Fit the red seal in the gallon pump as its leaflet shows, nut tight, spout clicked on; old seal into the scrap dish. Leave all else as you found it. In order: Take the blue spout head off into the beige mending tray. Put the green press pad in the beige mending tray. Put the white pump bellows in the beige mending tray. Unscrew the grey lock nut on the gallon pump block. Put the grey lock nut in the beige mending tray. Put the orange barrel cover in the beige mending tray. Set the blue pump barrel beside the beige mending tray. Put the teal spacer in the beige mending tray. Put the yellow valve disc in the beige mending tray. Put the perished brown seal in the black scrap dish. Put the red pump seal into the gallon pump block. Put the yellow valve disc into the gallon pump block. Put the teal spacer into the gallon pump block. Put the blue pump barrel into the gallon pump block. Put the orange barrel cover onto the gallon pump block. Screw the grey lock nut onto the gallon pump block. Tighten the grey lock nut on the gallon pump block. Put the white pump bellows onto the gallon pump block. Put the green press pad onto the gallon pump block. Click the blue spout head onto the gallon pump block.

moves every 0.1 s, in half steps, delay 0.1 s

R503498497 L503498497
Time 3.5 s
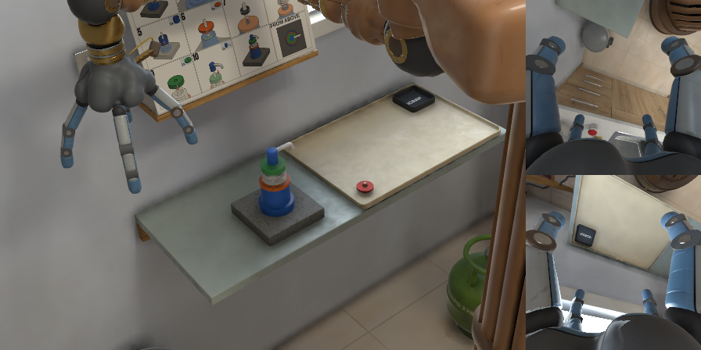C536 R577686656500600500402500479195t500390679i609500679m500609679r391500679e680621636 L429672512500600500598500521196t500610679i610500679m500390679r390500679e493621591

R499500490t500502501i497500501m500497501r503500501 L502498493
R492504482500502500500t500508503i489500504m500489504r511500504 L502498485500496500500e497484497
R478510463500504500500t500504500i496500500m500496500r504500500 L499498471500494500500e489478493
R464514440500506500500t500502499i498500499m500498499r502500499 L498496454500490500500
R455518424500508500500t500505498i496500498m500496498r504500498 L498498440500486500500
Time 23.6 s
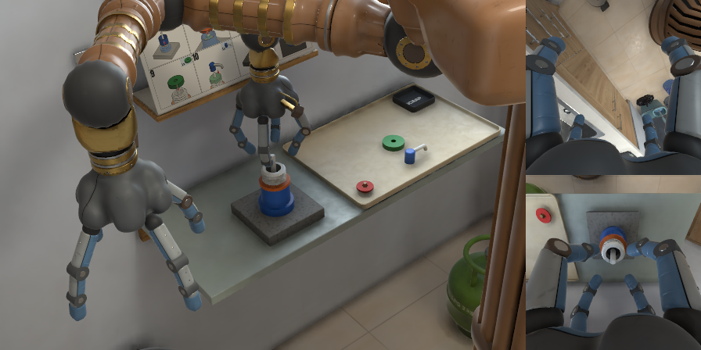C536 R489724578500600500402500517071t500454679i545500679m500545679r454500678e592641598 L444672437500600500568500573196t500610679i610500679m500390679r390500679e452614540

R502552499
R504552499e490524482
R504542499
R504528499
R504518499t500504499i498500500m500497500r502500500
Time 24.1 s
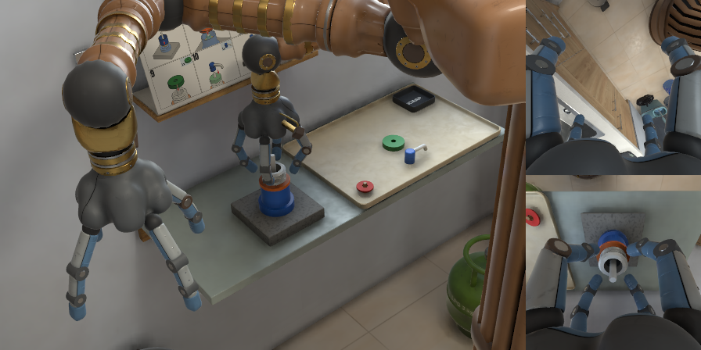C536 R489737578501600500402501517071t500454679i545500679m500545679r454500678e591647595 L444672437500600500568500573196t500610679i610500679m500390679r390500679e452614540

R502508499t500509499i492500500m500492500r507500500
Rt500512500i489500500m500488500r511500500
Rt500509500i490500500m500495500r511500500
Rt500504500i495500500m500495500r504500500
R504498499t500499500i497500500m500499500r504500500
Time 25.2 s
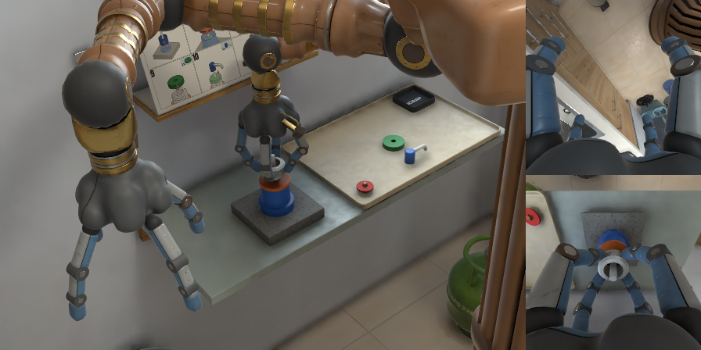C536 R489731578500600500402500517047t500467679i533500678m500534679r466500678e592645596 L444672437500600500568500573196t500610679i610500679m500390679r390500679e452614540

R504416499e494454508
R507416502e494458506
R521436512
R540464527
R561496542
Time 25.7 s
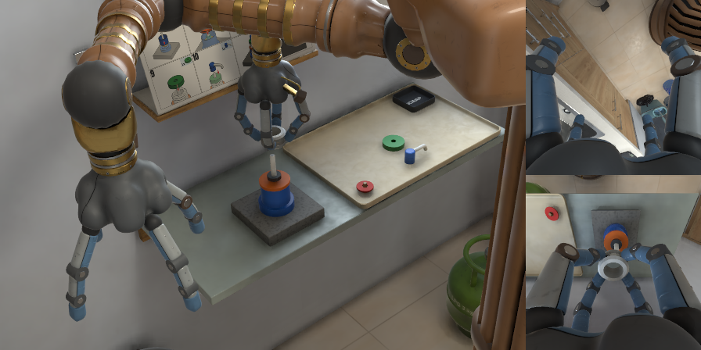C536 R494713581500600500402500518047t500467679i533500678m500534679r466500678e596636604 L444672437500600500568500573196t500610679i610500679m500390679r390500679e452614540

R577522551e562514550
R582536554e565518549
R579538553e566522542
R579538553e566526538
R579536553e568522535
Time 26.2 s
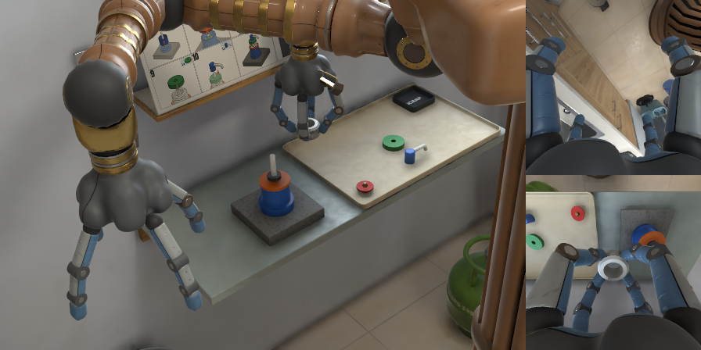C536 R513721595500600500402500517047t500467679i533500678m500534679r466500678e613640616 L444671438500600500568500573196t500610679i610500679m500390679r390500679e452614540

R578536555e569520533
R579536557e570520529
R581536557e570520524
R580536555e570518522
R578536555e569518518
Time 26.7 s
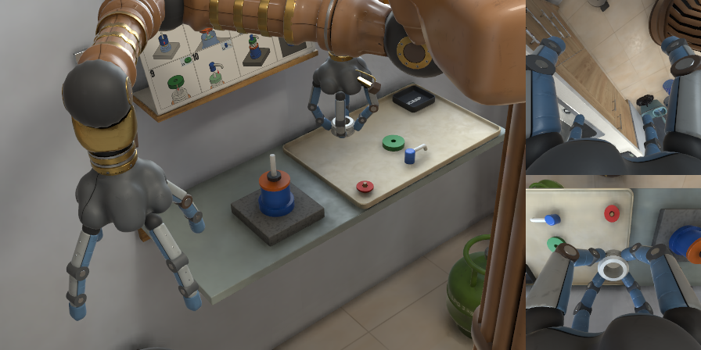C536 R536733613500600500402500517047t500467679i533500678m500534679r466500678e639646627 L444672437500600500568500573196t500610679i610500679m500390679r390500679e452615539

R580536555e567518515
R580536555e569516512
R580536555e568516508
R579536553e565514507
R577536553e562512504
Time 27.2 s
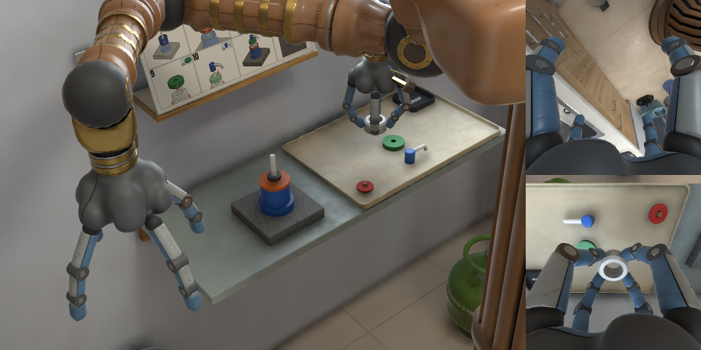C536 R558743629500600500402500517047t500467679i533499678m500534679r466500678e660650631 L444672437500600500568500573196t500610679i610500679m500390679r390500679e452614539

R578536555e561514502
R581534557e563512499
R582536554e560514496
R580532555e555510495
R574532550t500508496i490501496m499489495e549510495
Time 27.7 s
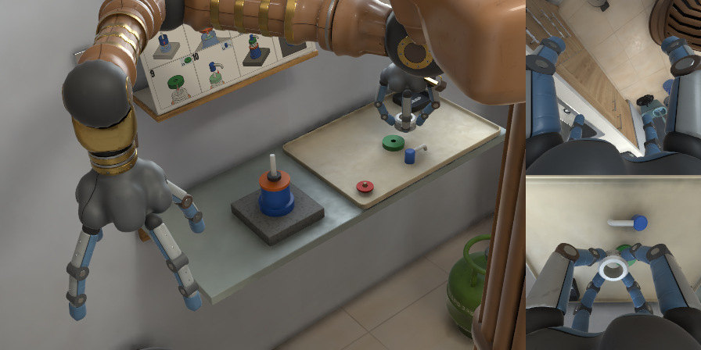C536 R579754645500600499402500517047t500467679i533499678m500534679r466500678e679654631 L444672437500600500568500573196t500610679i610500679m500390679r390500679e451614539

R564532545e540512494
R544530528
R523528514
R508524504
R502516499t500506498i493501497m500491497r507501497
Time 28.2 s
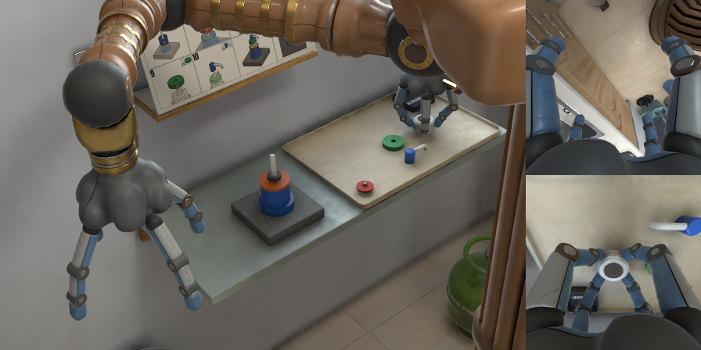C536 R589762652500600499402500517047t500467678i533500678m500534679r466500678e685657629 L444672437500600500568500573196t500610679i610500679m500390679r390500679e451615539

R501508497t500502499i498500499m500497499r503500499
Rt500499500i501500500m500501500r499500500
R501500497t500499500i501500500m500501500r499500500
Rt500498500i502500500m500502500r498500500
Rt500498500i502500500m500502500r498500500
Rt500494500i506500500m500505500r495500500
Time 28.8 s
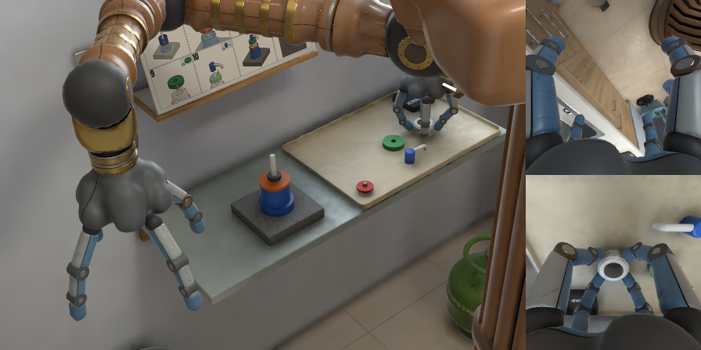C536 R589764652500600500402500518052t500465679i535500679m500537679r464500679e685658629 L444672437500600500568500573196t500610679i610500679m500390679r390500679e451615539

Rt500491500i509500500m500508500r492500500
Rt500492500i508500500
hold
R504496499
R504484499500504500500
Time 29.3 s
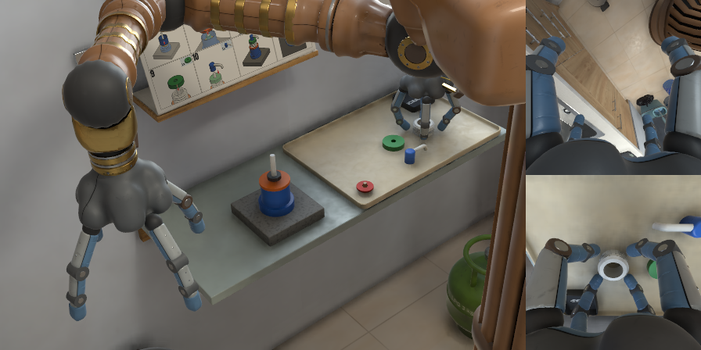C536 R589763652500600500402500517070t500455679i545500679m500545679r456500679e685658629 L444672437500600500568500573196t500610679i610500679m500390679r390500679e451615539

R501466497500510500500r499500500
R496442493500516500500e500474508
R487428485500524500500m500499500e495466512
R465434463500528500500t500503499i495500499m500494498r505500499e478478509
R444450442500530500500t500502500i498500500m500498500r502500500e456492505
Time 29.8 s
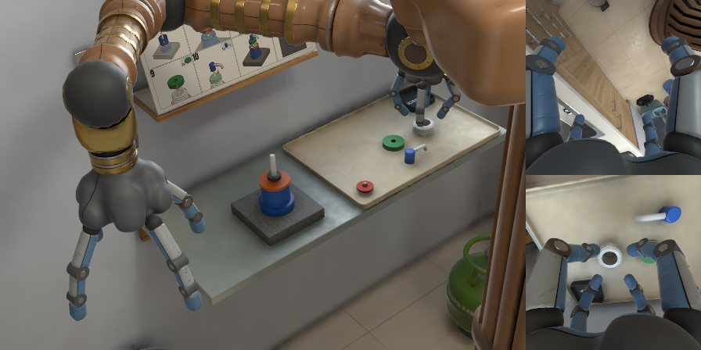C536 R587750649500600500405500533070t500455679i545500679m500544679r455500679e686653631 L444672437500600500568500573196t500610679i610500679m500390679r390500679e451615539

R432464431500530500500i497500499m500497499r503500499e440500504
R430472430500528500500t500504499i494500498m500493498r506500498e434504504
R429474428500528500500t500500501i500500501m500499500r500500501e431506501
R430472430498528501500t500502499i497500499m500497499r503500499e428506497
R428472430498528501500t500500501i501500502m500503502r499500502e425506494
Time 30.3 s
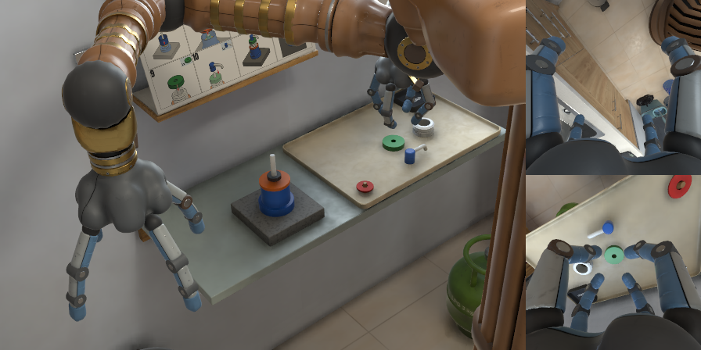C536 R565740628500600500420500560061t500458678i540500678m500539678r460500678e668652631 L444672437500600500568500573196t500610679i610500679m500390679r390500679e451615539

R427474433500528500500t500502500i498500500m500499500r502500500e420506492
R425474433500528500500t500504499i494500499m500494499r505500499e417502488
R423472436500528500500t500499500i500500501m500501500r499500500e416500484
R421470441501528502500t500502499i497500499m500498499r503500499e415498483
R419470443501528502500t500500501i501500501m500501501r500500501e414498479
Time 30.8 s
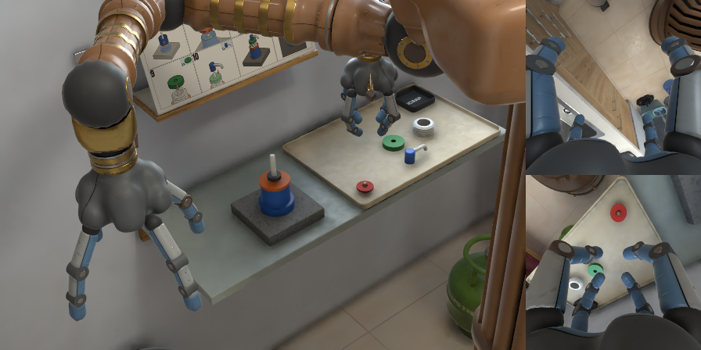C536 R543733611501600500440500580057t500460678i537500678m500537678r462500678e646652628 L444672437500600500568500573196t500610679i610500679m500390679r390500679e452615539

R420470445501528502500i498500499e412494473
R418468446501526502500t500503499i494500498m500495499r504500499e411490469
R417468448501526502500t500503500i499500500m500499500r502500500e410488465
R417468448501528502500t500502499i498500500m500498499r503500499e410488461
R417468448501528502500t500499501i502500502m500501501r499500501e410486455
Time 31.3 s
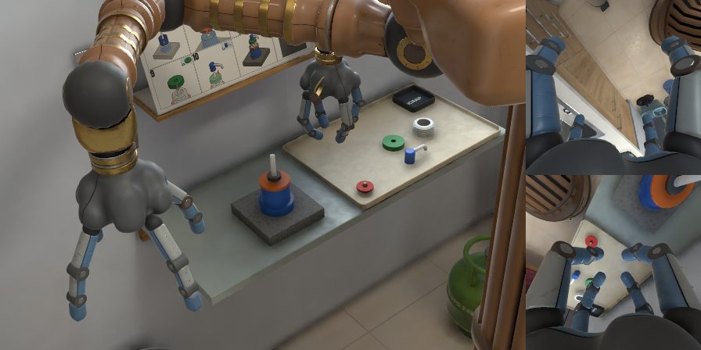C536 R520725596501600500464500593051t500464678i534500678m500535678r465500678e621649619 L444672437500600500568500573196t500610679i610500679m500390679r390500679e452615539

R417470448501528502500t500500501i501500500r500500501e411486450
R417474448501528502500t500503499i496500498m500496499r504500499e411484444
R417480448501528502500t500504500i498500500m500497500r503500500e413484437
R422486451501526502500t500501499i498500500r502500499e419488435
R432496456501522504500t500503499i495500499m500495498r505500498e430494438
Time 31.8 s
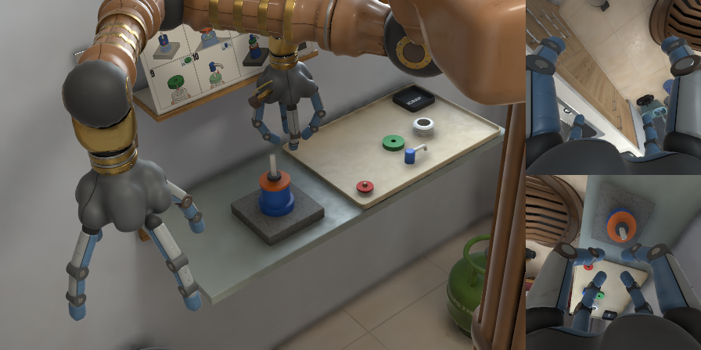C536 R496719582501600499491501600047t500466678i533500678m500533678r467500678e598645603 L444672437500600500568500573196t500610679i610500679m500390679r390500679e452614540

R458508471501516504500t500499500i501500500m500501500r499500500e457502455
R484518488501512504500t500502500i498500499m500497499r503500499e478506476
R499514498t500505499i494500498m500494498r506500498e491508490
R502502499t500507498i491500497m500491497r509500497
Rt500498501i504500502m500504502r496500502
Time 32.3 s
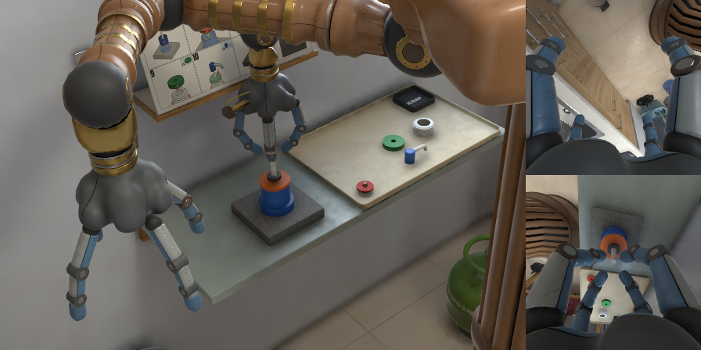C536 R490722578500600499500501600037t500470677i527500676m500527676r473500676e592646597 L444672437500600500568500573196t500610679i610500679m500390679r390500679e452614540

hold
R503500497500500500500t500496502i507500503r493500503
R504502499500504500500
R504506499500510500500
R504514499500518500500
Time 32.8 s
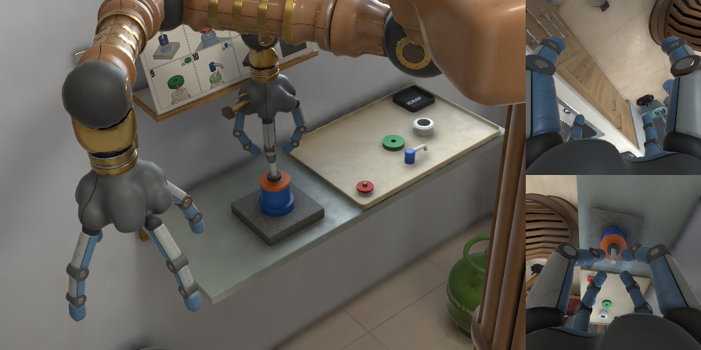C536 R490722578500600499502501600046t500467679i532500679m500532678r468500678e593646597 L444672437500600500568500573196t500610679i610500679m500390679r390500679e452614540

R504522499500524500500
R502528499502528499500
R501528497502530499500
R503528497501530502500
R504528499501530502500
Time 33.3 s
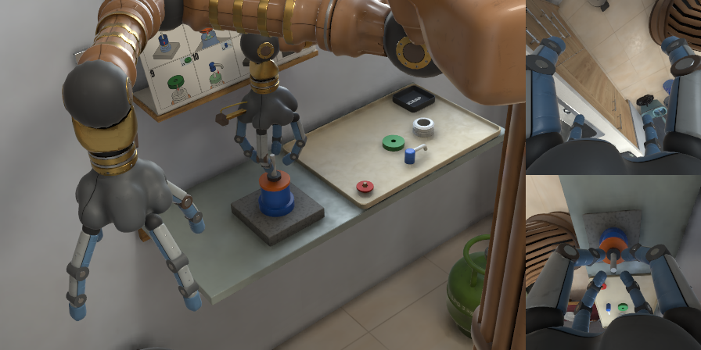C536 R489730578500600500530500595046t500467679i533500679m500533678r468500678e593652595 L444672437500600500568500573196t500610679i610500679m500390679r390500679e452614540

R504528499500530500500e495512489
R504526499500530500500e493510490
R502522499501524502500e495512489
R501516497501516502500
R503514497500510500500
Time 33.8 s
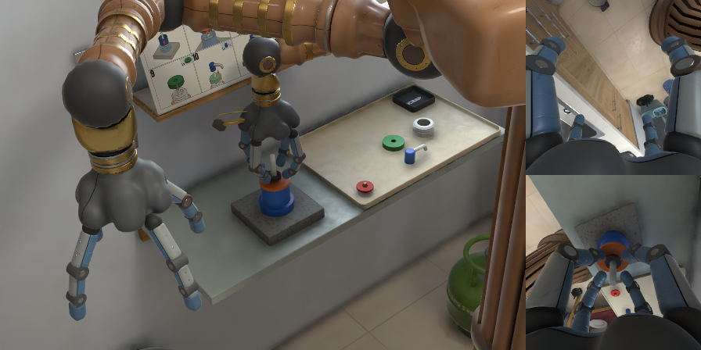C536 R489737578500600500551500586046t500467679i533500679m500533678r468500678e593655594 L444672437500600500569500573196t500610679i610500679m500390679r390500679e452615540

R503514497500506500500
R503508497500514500500
R504502499500526500500
R502500499501520502500
hold
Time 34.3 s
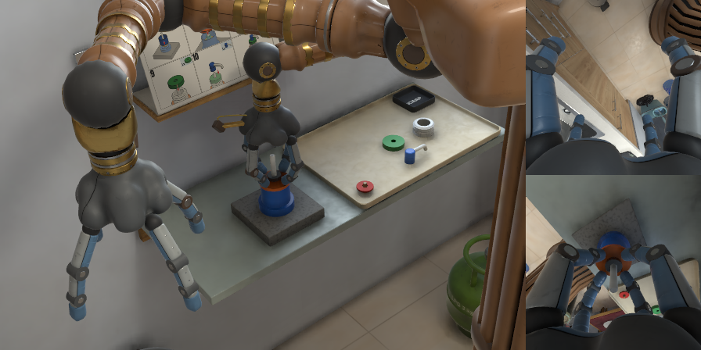C536 R489740578500600499565501576046t500467679i533500679m500533678r468500678e593657592 L444672437500600500568500573196t500610679i610500679m500390679r390500679e452614540

R503498497
Rt500502500i498500500m500498500r502500500
Rt500508500i492500500m500493500r507500500
Rt500512500i488500500m500489500r511500500
Rt500501499i497500499m500498499r502500499
